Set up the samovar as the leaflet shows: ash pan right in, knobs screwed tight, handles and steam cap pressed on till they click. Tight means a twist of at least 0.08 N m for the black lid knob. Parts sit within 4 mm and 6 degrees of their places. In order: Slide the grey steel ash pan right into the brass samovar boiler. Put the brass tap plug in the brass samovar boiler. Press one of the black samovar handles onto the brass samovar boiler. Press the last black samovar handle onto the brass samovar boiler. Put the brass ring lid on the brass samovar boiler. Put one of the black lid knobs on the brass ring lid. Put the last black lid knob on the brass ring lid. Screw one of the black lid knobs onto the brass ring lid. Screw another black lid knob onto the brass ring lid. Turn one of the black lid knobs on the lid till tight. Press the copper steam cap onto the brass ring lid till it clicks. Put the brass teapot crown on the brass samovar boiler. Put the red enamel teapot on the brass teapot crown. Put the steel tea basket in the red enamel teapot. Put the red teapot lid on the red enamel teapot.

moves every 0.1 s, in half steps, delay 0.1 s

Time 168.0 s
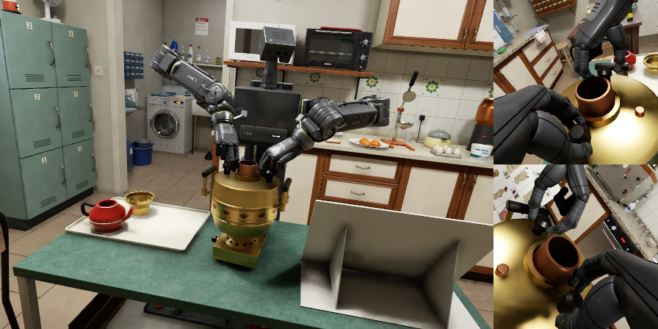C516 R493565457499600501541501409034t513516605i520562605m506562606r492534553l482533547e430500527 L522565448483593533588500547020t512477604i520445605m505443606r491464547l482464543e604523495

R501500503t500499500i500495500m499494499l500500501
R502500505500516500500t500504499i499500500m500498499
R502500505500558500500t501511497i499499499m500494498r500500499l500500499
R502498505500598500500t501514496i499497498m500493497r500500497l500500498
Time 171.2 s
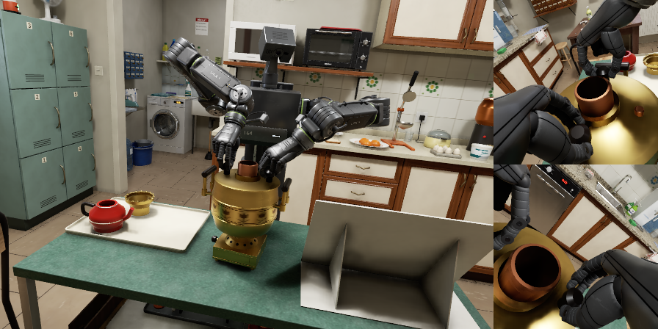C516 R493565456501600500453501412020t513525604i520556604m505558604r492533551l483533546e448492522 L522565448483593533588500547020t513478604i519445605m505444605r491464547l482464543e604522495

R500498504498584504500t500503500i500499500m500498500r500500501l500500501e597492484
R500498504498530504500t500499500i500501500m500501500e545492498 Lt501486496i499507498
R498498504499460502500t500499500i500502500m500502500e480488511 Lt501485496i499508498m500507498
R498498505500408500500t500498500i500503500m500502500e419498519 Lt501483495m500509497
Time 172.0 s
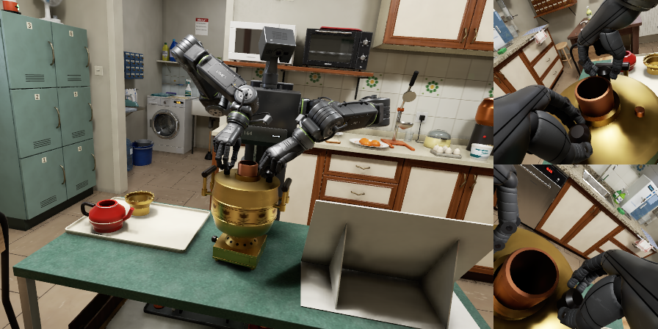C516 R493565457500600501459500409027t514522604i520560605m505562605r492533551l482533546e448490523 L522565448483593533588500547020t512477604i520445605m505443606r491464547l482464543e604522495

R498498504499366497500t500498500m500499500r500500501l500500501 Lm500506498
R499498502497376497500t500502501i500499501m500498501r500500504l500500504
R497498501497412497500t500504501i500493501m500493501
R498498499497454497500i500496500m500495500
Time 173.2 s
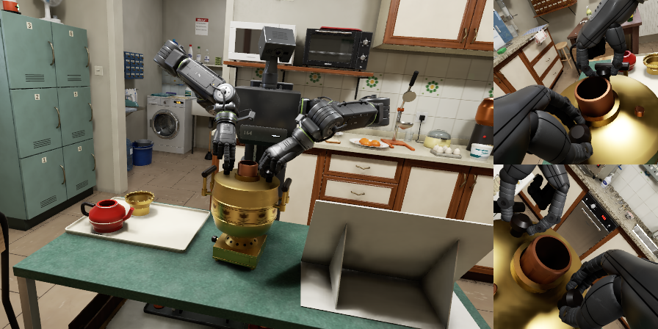C516 R493565457501600501497501400020t513524604i520554605m505557605r492533552l482533548e438494525 L522565448483593533588500547020t513477604i520445605m505444605r491464547l482464543e604522495

R499498502498638504500m500491497r500500498l500500498e622490463
R498498504498632504500r499500498l500500498e628494470 Lt501487496i499507498m500507497
R500498504499594502500t500517495r499500498e595500479 Lt501485496m499508497
R500496504499550502500 Lt502483495i499508498m499509497
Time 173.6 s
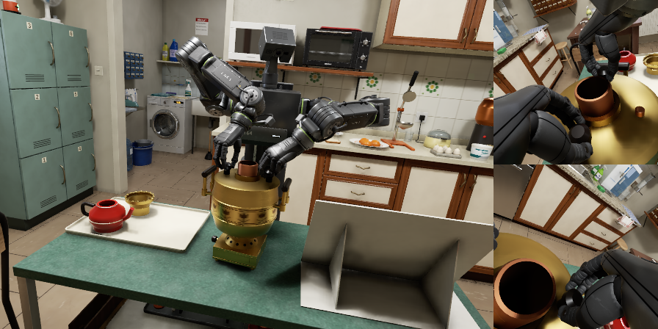C516 R493565456501600500424501435019t514524604i520553605m505556605r492533550l483533545e458491519 L522565448483593533588500547020t513477604i520445605m505443605r491464547l482464543e604522495

Rt500516495r500501498l500501498 Li499509498
Rt500513496i499494498m500492497 Lt502484495
Rt500511497i499495499m500493498
R500498504r500501499l500501499 Lt502487496i498507497m500508497
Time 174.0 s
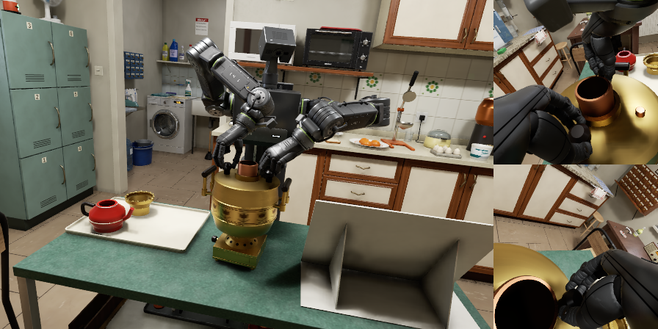C516 R493565456500600500412500453019t514524604i520554605m505557605r492534548l482535543e464491518 L522565448483593533588500547020t512477604i521445605m505443605r491464547l482464543e604522495

Lt501490497i498506498m500507498
Rt500506499i499497499m500496499
R498498504500498500500t500501500i500499500m500499500r500499500l500499500 Lt502487497i499507498
R499498502500476500500t500499500i500501500m500501500r500499501 Lt502485496i499508498m500508497
R501498503500434500500t500499500i500501500m500501500 Lt502484495i499509497m500509496
R500498504501394498500t500498500i500502500m500502500
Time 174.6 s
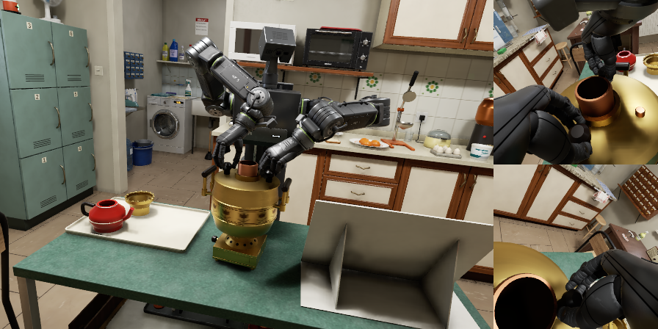C516 R493565456500600500416500446022t514522605i520555605m505558606r492534547l482534543e464491518 L522565448483593533588500547020t512476604i520445605m505443606r491464547l482464543e604522495

R498498504501372498500t500497500i500503500m500502500e380514527
R498498504501366498500t499493500i500507500m500506500r500500502l501499502e373528529
R498498504498364499500m500504500r500501504l501499504e380540527
R498498504498364499500t499496500i500505500r500500504e394548527 Lt502490497i499506498m500507498
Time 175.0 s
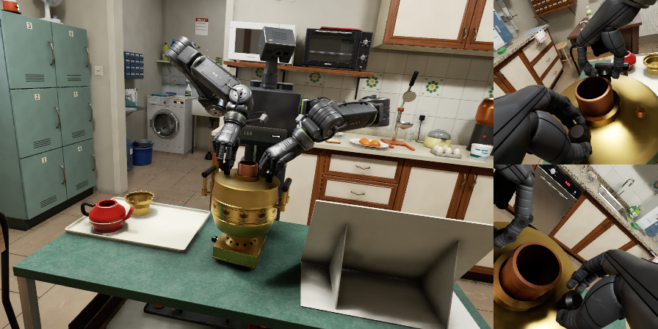C516 R493565456500600501475501403031t514518605i520560605m505562606r492534549l482534544e446491523 L522565448483593533588500547020t512477604i520445605m505443605r491464547l482464543e604523495

R498498504499364497500
R499498502497386497500t499507500i500495500m500494499r500499504l500500504
R498496499497426497500i500492500
R500498500i500494500m500494500r500500503
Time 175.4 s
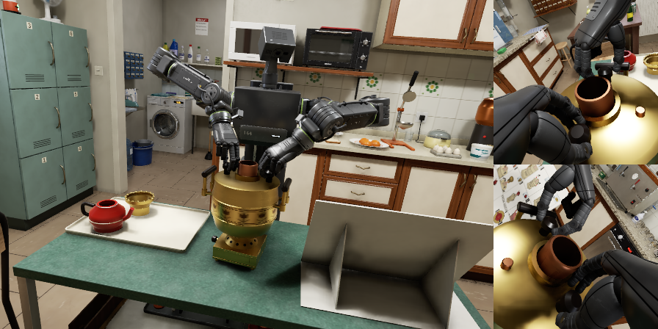C516 R493565457499600501543501410034t513516605i520562605m505562606r492534553l482533547e430500527 L522565448483593533588500547020t512477604i520445605m505443605r491464547l482464543e604522495

Rt500501500i500494500m500495500
R504498502500522500500m500495500
R501500503500564500500t500505499i500499499m500499499
R501500503500602500500t501511498i499497499m500497499r500500498l500500498
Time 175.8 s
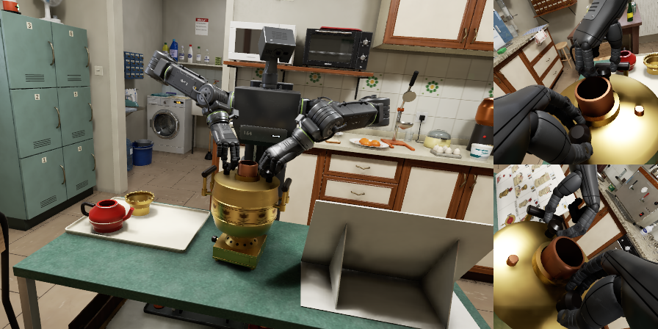C516 R493565456500600500553500415023t512520605i520554606m505556606r492534556l482533550e427503527 L522565448483593533588500547020t513478604i520446604m505444605r491464547l482464543e604522495

R500498504500626500500t501514497i499496499m500495498
R499498502497634501500t501513496i499494498m500493497r500500497
R499498502497638501500t501513496i499493498m499491497l501500498e609472463
R500498500499638502500t501514495i499492497m499490496r500500498e616484460
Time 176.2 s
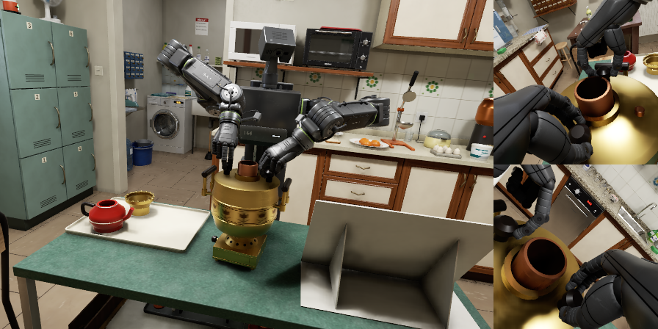C516 R493565457501600501478501402019t513524604i520554605m506557605r492534553l482533548e439494525 L522565448483593533588500547020t513477604i520445604m505444605r491464547l482464543e604522495

R499496502499638502500t501515495r500500498l501500498e632486465 Lt501487497i498507499
R500496504500618504500t501510498i499496499m500494498r500500499l500500499e623490474 Lt501485496i498508498m500507498
R500496504498574504500t500502500i500500501m500499500r500500501l500500501e585494487 Lt501483495m500508497
R500498504499514502500t500499500i500502500m500501500e527494499 Li499509497
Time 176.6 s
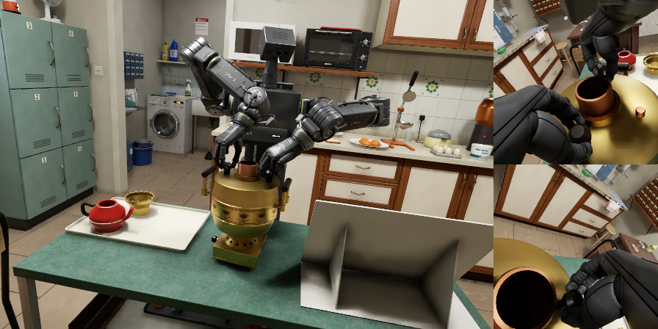C516 R493565456500600500416500446019t513523604i520553605m505557605r492534551l483533546e460491519 L522565448483593533588500547020t512477604i520445605m505443605r491464547l482464543e604522495

R498498504500448500500t500498500i500502500m500501500l500500501e467490514 Lm500509497
R498500504500400500500t500498500i500502500m500502500e410502519 Lt502484496
R498498504500374500500t500498500i500503500m500503500e382514524
R498498504500366500500t499494500i500507500m500506500r500500501l500500501e374526527
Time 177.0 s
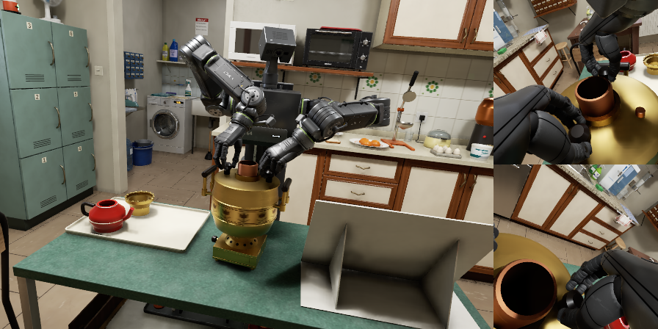C516 R493565456500600500437500423024t513521605i520556605m505559606r492534553l482533547e458489520 L522565448483593533588500547020t512476604i521445605m505443605r491464547l482464543e604522495

R498498504500364500500m500504500r500500502e381534530 Lt502486496
R498498504499364497500i500505500l500500501e391548528 Lt502490497i498506498m500507498
R498498504499364497500l500500502
R497496501497382497500t500507500i500495500m500495500r500500501
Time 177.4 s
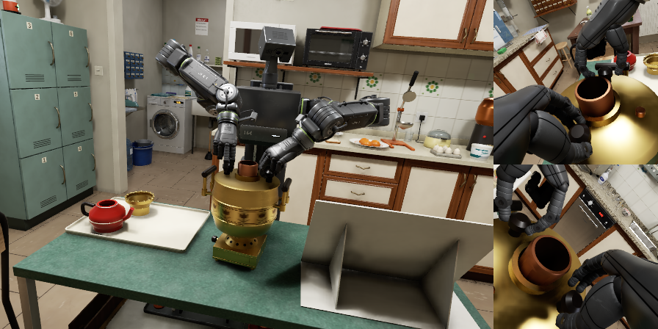C516 R493565457499600501503501400035t512516605i520562605m505563606r492534554l482533548e438494525 L522565448483593533588500547020t512477604i520445605m505443605r491464547l482464543e604522495

R497496501497422497500t500506500i500490500m501489500
R499496502497462497500t500506500i500493500m500494500
R501498503498490499500t500499500i500495500m500494500
R501500503500516500500t500504499i500499500m500499499
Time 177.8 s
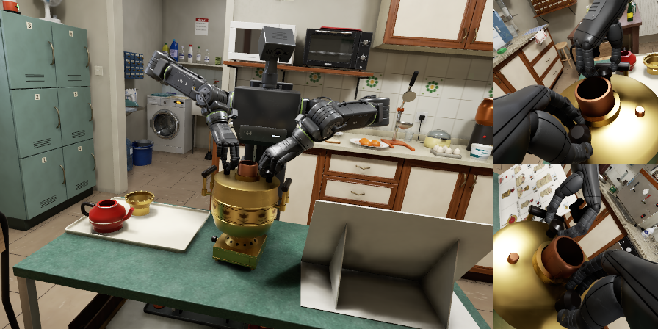C516 R492565457500600500554500416023t513520605i520555605m505556606r492533555l482533550e427503527 L522565448483593533588500547020t512477604i520445605m505444605r491464547l482464543e604522495

R501500503500558500500t501511498i499497499m500496498r500501498l500500498
R501500503500598500500t501515496i499496498m500495497r500500497
R501500503500624500500i499495498m500494497
R502498501498634499500t502513496i499494498m500492497r500500498l501500498
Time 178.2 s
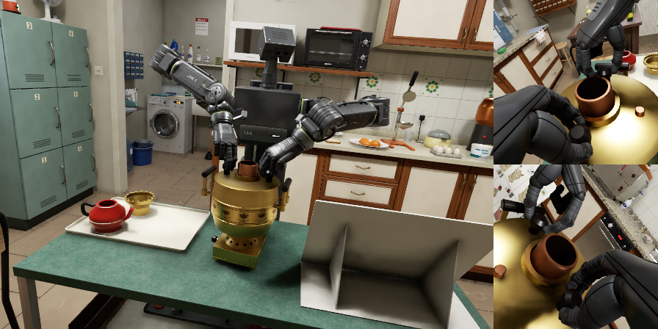C516 R492565457500600501521501402021t512523604i520555605m505556605r492534553l482533548e431498527 L522565448483593533588500547020t512478604i520445605m505444605r491464547l482464543e604522495

R500498500497636501500t502514496i499492498m499491497r500500498e610470464
R500498500499638502500t502515496m499490497r500500498l501500498e619482459
R501498503501638503500r500500498l500500498e627490461
R502498505501622503500t501510498i499495499m500494498l500500499e627492471
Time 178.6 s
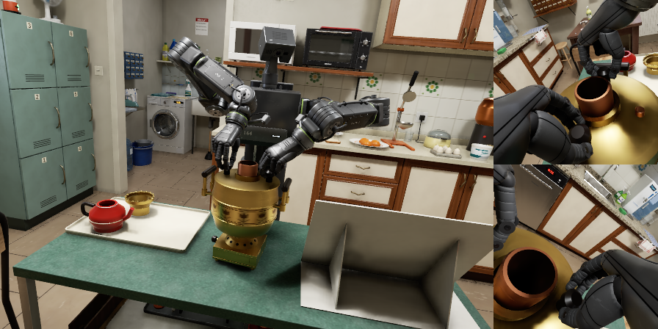C516 R492565456501600500442501419020t513522604i520554605m505556605r492534551l483533546e448492522 L522565448483593533588500547020t513478604i520445605m505444606r491464547l482464543e604522495

R502498505498578504500t500503500i500499500m500499500r500500501l500500501e592494486
R503498503499522502500t500499500i500501500m500501500e540494498 Lt501488497
R501498503499454502500t500498500i500501500m500501500e477490512 Lt501486496i499507498
R501500503500404500500t500498499i500502499m500501499e418500516 Lt501484496i499508498m500508497
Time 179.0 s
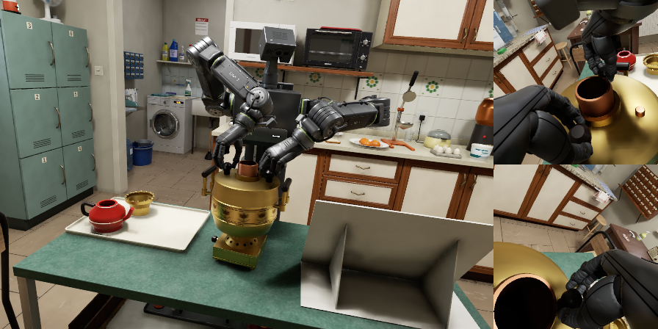C516 R493565456500600500415500448023t512522604i520556605m505558606r492534551l483533547e464490519 L522565448483593533588500547020t513477604i520445605m505444606r491464547l482464543e604522495

R501498503500376500500t500497500i500502500m500502500e383512522 Lt501488497i499507498m500506498
R500498504500368500500t500495500i500506500m500505500r500500501l500500501e374526527 Lm500507497
R498498504500366500500m500505500r500500502e381534530 Lt501490497
R500500504501364498500i500505500m500503500l500500501e391544528
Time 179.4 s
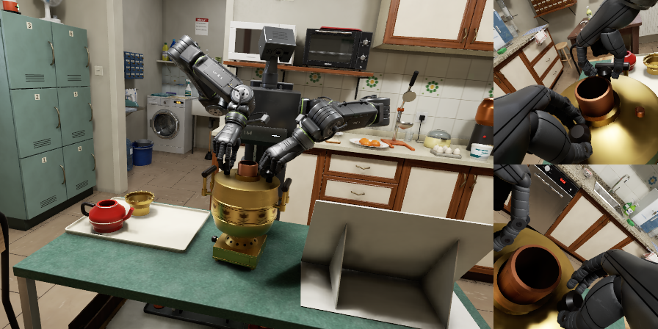C516 R493565456500600500461500408028t512519604i520558605m505560605r492534552l482533547e448490523 L522565448483593533588500547020t512477604i520445605m505443606r491464547l482464543e604522495

R499498502501366498500r500500502l500500501 Lm500506498
R499498502499378497500t500504500i500497500m500496500r499500503l500500502
R497498501497416497500t500505500i500490500m500491500
R497498501497458497500t500508500i500490500m500492500
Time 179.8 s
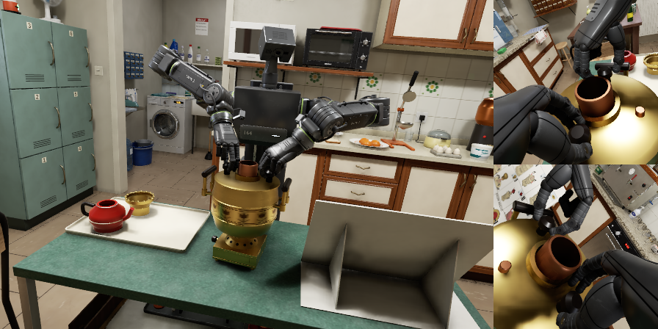C516 R493565457499600501546501411031t512518604i520561605m505561605r492533555l482533549e431499527 L522565448483593533588500547020t512477604i520445605m505444605r491464547l482464543e604522495

Rt500504499i500500499m500499499r500501500
R501498503500510500500t501510498i499501499m500499498r500500498l500500498
R501498503500550500500t501511497i499501499m500498498
R503498503500592500500t501512497i500497499m500496498r500500497
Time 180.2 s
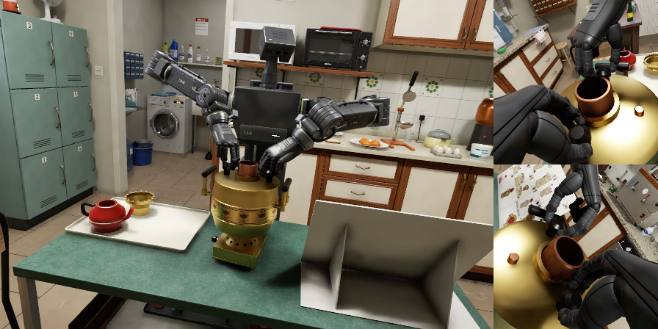C516 R492565457500600500552500415022t513522604i519556604m505557604r491534555l482533549e427503527 L522565448483593533588500547020t512478604i520446605m505444605r491464547l482464543e604522495

R504498502500622500500t501513496m500495498l501500498
R504496502498634499500i500496499m500493498r500500498
R502496501497636501500t502514496i499494499m500491497r500500498l501500498e610466466
R500496500497638501500r500500498l500500498e617480463
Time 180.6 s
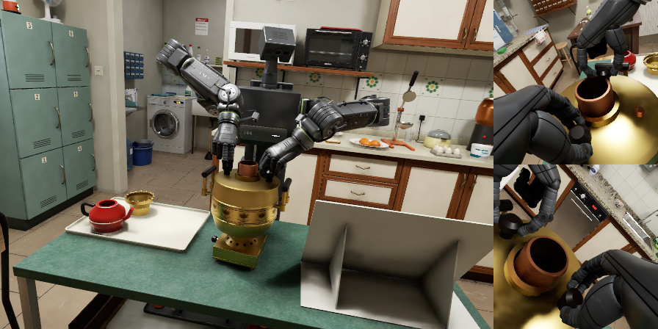C516 R493565457501600501484501401020t512524603i520556604m505558604r492534552l483533547e438494525 L522565448483593533588500547020t512478604i520446605m505444605r491464547l482464543e604522495

R501496503498638504500r500500498e625492462
R501496503498630504500i499494498r500500498l500500498e627498467
R503496503499592502500e593502478
R503496503499548502500
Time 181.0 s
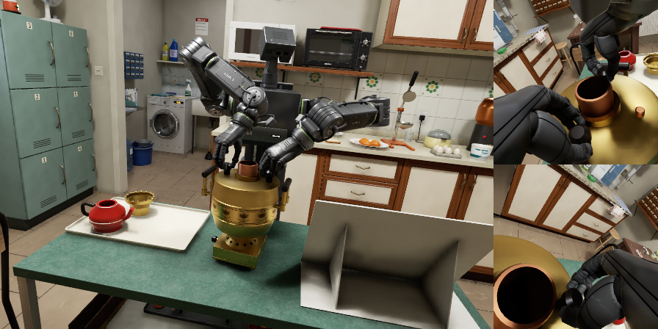C516 R493565456501600500418500443020t513524604i519555604m506557604r492533550l482533544e458491519 L522565448483593533588500547020t512478604i520446605m505444605r491464547l482464543e604522495

Rm499491497r500501499l500501499 Lt502487497
Lt502488497i499506498
hold
Rt503511497i500495499m500492498r500501499
R500496504500498500500t501504499i500498499m500497499r500500499
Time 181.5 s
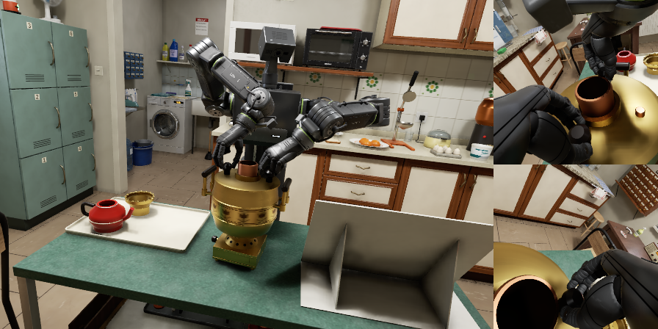C516 R493565456500600500412500453020t512524603i519556604m505558605r492534548l482534543e465491518 L522565448483593533588500547020t512478604i520446605m505444605r491464547l482464543e604522495

R500496504500492500500t500499500i500501500m500501500r500499500
R499496502500456500500t500499500r500499501
R498498504500414500500t500498500i500502500m500501500
R496498505500382500500t500498500i500502500m500502500e388506524 Lt501488497
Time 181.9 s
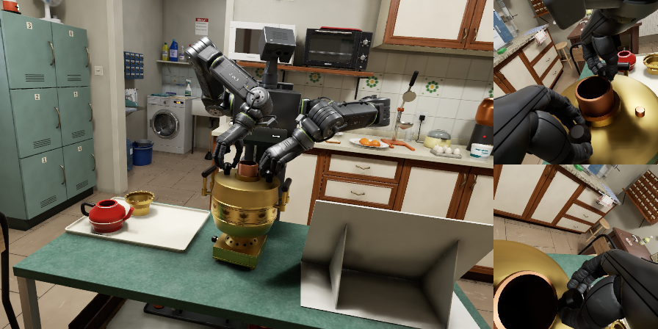C516 R493565456500600500420500441023t512523604i519557604m505559605r492534548l482534543e463490519 L522565448483593533588500547020t512477604i520445605m505444605r491464547l482464543e604522495

R496500505500368500500t500496500i500503500m500504500e373520529 Lt501486497i499508498m500507498
R496498505499366497500m500503500e375534529 Lt502485496i499509498m500508498
R498500504499364497500t500496500i500502500m500501500r500500502l500499503e388542531 Lt501489497i499507498m501506498
R498498504499366497500t500496501i500502501r500501504
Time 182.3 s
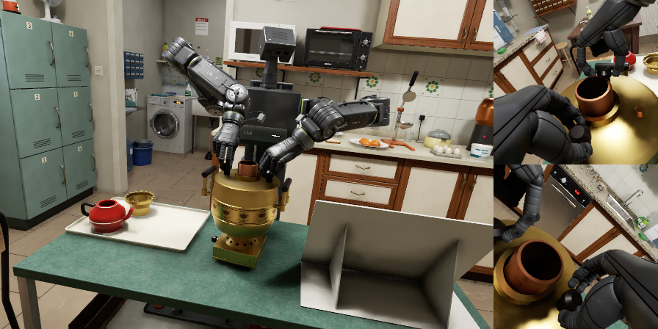C516 R493565457500600501485501401030t512519604i519560604m505563605r492534549l482534543e443492524 L522565448483593533588500547020t512477604i520445605m505444605r491464547l482464543e604522495

R497498501499370497500t500501501i500500501m500498500r500500506l500499506
R498498499497404497500t500504500i500494500m500493500r500500505
R498498499497446497500i500495500m500490500
R499498502499482497500t500505500i500495500m500495500
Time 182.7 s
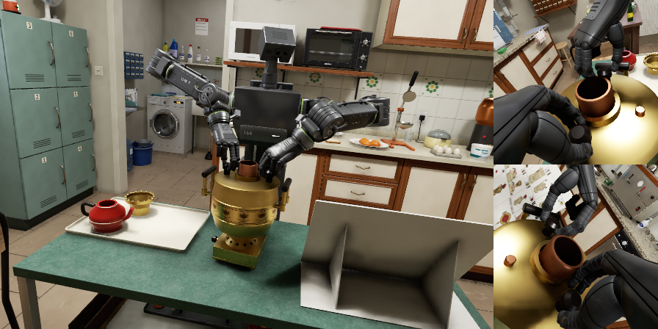C516 R492565457500600500552500415027t512519604i520558605m505559605r492534555l482533549e428502527 L522565448483593533588500547020t512478604i520446605m506444605r491464547l482464543e604522495

R501498503500504500500t500499500i500496500m500496500
R501500503500542500500t500501500i501500500m500498499
R501500503500584500500t501508498i500498499m500495498r500500499l500500499
R501498503500614500500t502515496i499495498m500492497r500500497l501500498
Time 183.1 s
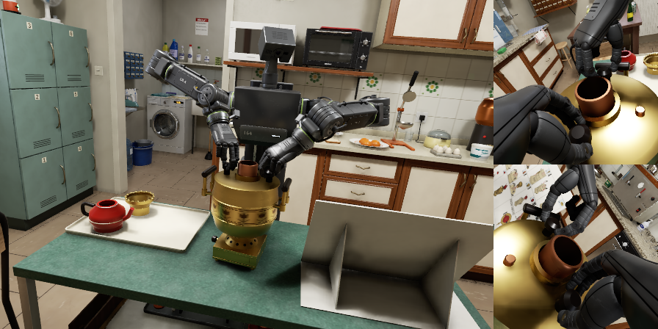C516 R492565456500600500544500410023t512519604i520555605m505555605r492534555l482533550e428502527 L522565448483593533588500547020t512478604i520446605m506444605r491464547l482464543e604522495

R501498503498622499500t502518495i499493498m500491497
R502496501497592501500i499493498m500490496l501500498
Rt505517495r500500498l500500498
Rt507517496m499489496r500500498 Lt502487496
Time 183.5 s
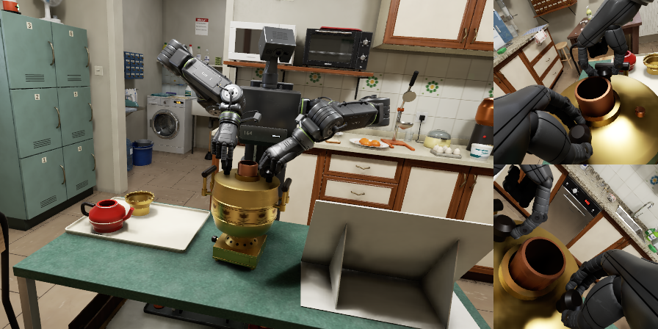C516 R493565456501600500483500402020t508522604i520553604m506555605r492534553l483533547e439494525 L522565448483593533588500547020t512477604i520445605m506444605r491464547l482464543e604522495

Rt509517496r500500498l500500498 Lt502485496i498507498m499507498
Lt502488497i499506498m499506498
Rr500500498l500501498
hold
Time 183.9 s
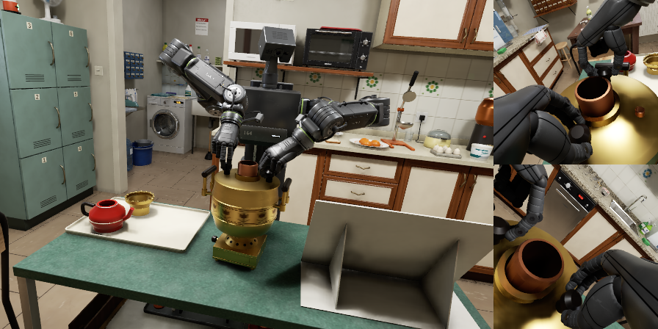C516 R493565456500600500480500402020t509522604i520553604m505555605r492534550l482534545e441493524 L522565448483593533588500547020t512477604i520445605m505444605r491464547l482464543e604522495

Rt509518495r500501498
R498498504500502500500
hold
Rt509518495r499501499l500501499
hold
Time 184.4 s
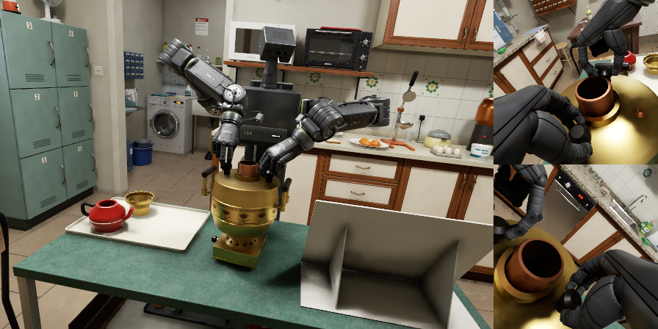C516 R492565456500600500479500402020t510521604i520553605m505555605r492535548l482534544e441493524 L522565448483593533588500547020t512477604i520445605m505444605r491464547l482464543e604522495

R501496503
hold
R501496503500516500500t509522492i498492497m499488494r500501499
R498498504500550500500t507523491i498491497m499487494
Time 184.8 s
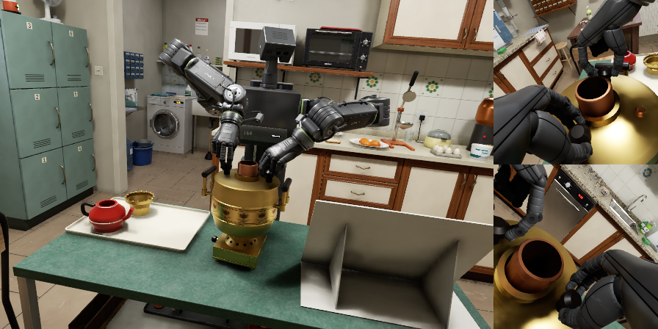C516 R493565456500600500479500402019t514522604i520553605m505555605r491535548l482535543e441493524 L522565448483593533588500547020t512477604i520445605m505444605r491464547l482464543e604522495

R498498504500580500500t504523492i498490497m499485494e570490476
R499496502499598502500t503523492e586492470
R501494503499586502500e578498473 Lt502488497i498508498m500508498
R501496503499556502500 Lt503486496i498509497
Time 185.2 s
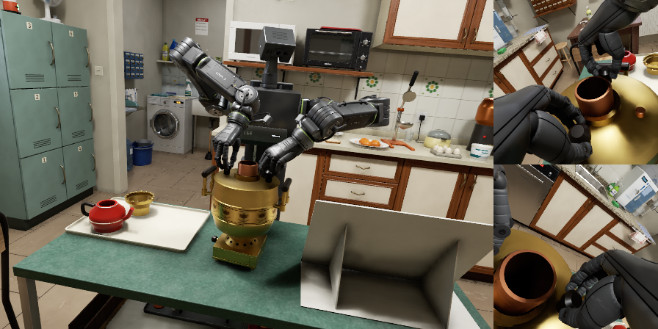C516 R492565457501600500438500422019t511522604i520552604m504554606r491536547l482535543e450492521 L522565448483593533588500547020t512477604i520445605m505443605r491464547l482464543e604522495

Rt508525491i499492498 Lt503484495i498510497m500510497
Rt504521493i499495499m501486494
Rt504522492i499494498m501485493
hold
Rt502512497i499497499m499492497
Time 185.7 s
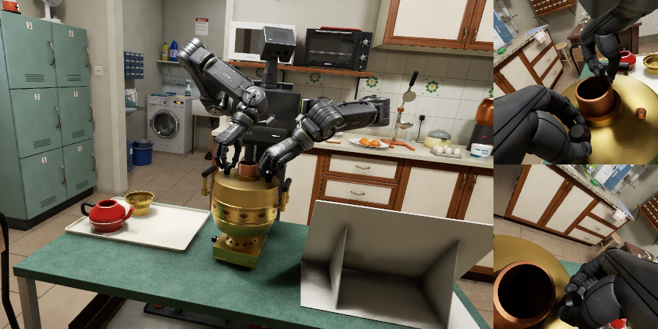C516 R493565457500600500426500433017t515523604i520550604m506555606r491536547l482535543e456492519 L522565448483593533588500547020t512476604i520445605m505443606r491464547l482464543e604522495

R499498502500498500500t500501500i500499500m499499500
R499498502500480500500t500499500i500501500m499501500
R499498502500444500500t500499500i500502500m500502500
R498498504500410500500t500499500i500503500m500502500e426504524
R498498504500390500500t500498500i500503500m500503500e409512532
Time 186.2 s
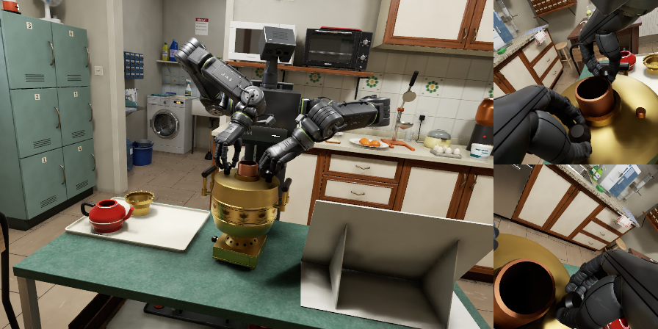C516 R493565456500600500434500425021t515521605i520552605m504556606r491536547l482535543e453492520 L522565448483593533588500547020t512476604i520445605m505443606r491464547l482464543e604522495

R498498505499386497500t499493499i500509500m500507499r500500501l500500501e405522532
R498498504499384497500t498493499i500509500r500498505l500500503e409534527
R501498503499384497500t498496500r500499504l500499503e418544522
R501500503498384499500t499500500m501501500l501498505
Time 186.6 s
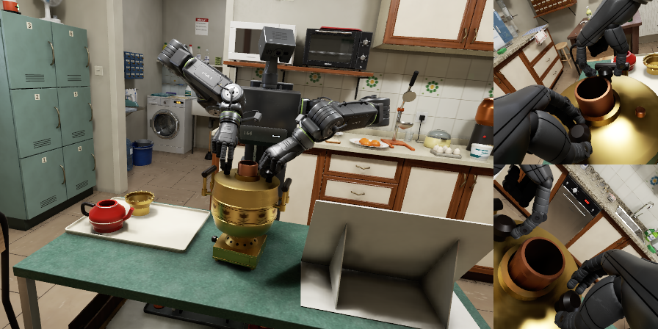C516 R492565457500600501495501400034t514515604i520560605m505562605r492535549l482535544e438495525 L522565448483593533588500547020t513476604i520445605m505443606r491464547l482464543e604522495

R500498500499402497500t499507500i500495500m501494500r500499505l501498505
R498496499499436497500t500513500i500490500m501489500
R500496500499470497500t500506499i500499500m500498499l500500501
R501498503498492499500t501512497i499497499m499497498r500500499l500500498 Lt503487496i499508498m500508497
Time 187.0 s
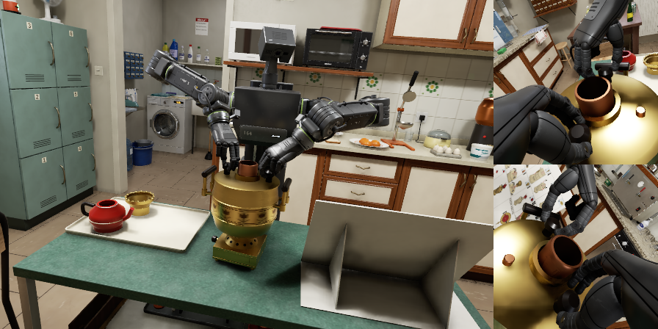C516 R492565457499600501549501413031t513517604i520560605m505561605r492534554l482533549e427504527 L522565448483593533588500547020t513477604i520445605m505444606r491464547l482464543e604523495

R503498503500522500500t502519494i499495498m499495497r500500497 Lt502489497i499506498m500506497
R501498503500564500500t502521493i499492498m500492497l501500498 Lm500506498
R502498501500602500500t502521493i499491498m500491497r500500498l501500498e565434492 Lm500505498
R502498501498626499500t504520494i499491498m500489497r500500498e588434480
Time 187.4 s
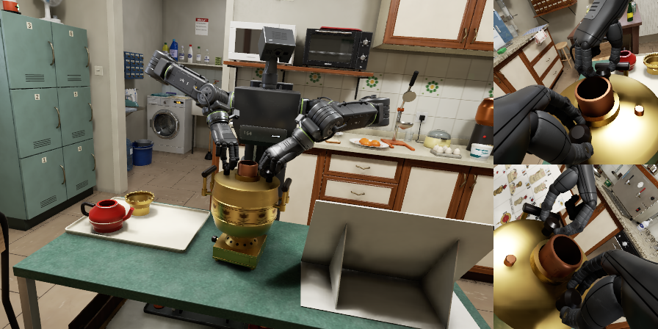C516 R492565457500600501544501410020t511524603i520556604m505557604r492533553l482533548e428502527 L522565448483593533588500547020t513478604i520446604m505444605r491464547l482464543e604523495

R502496501497618501500t508520494r500500498l500500498e589450476
R499496502497578501500t512520493m499488496r500500498l500500498e564474480 Lt501487497i499508498m500507498
R497498501497536501500t511517494i498495498r500500498 Lt501486496i498510497m500509497
Rt512520493i498494498m499487495r500500498l500501498 Lt501485495
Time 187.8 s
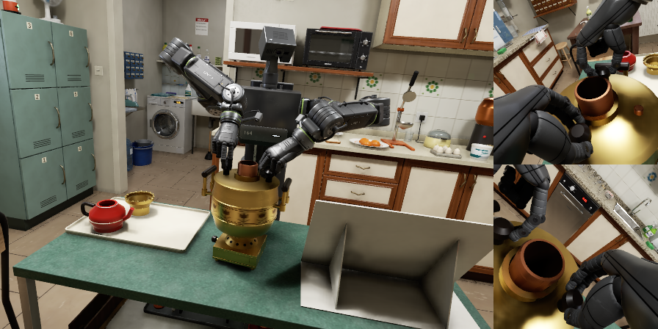C516 R493565456501600500479500402019t507525603i520553604m506558605r492533551l482533546e442492524 L522565448483593533588500547020t513476604i520444605m505443605r491464547l482464543e604522495

Ri498493498r500501498 Li498510497m500509497
Rt512521493 Lt501489497i499508498m500507498
Rt513520493m499489495r500501499l500501499 Lt501490497i499507498
R499498506500504500500t513519494i498494498m499489496r500501499 L499500502502502501500t501489497i499508498
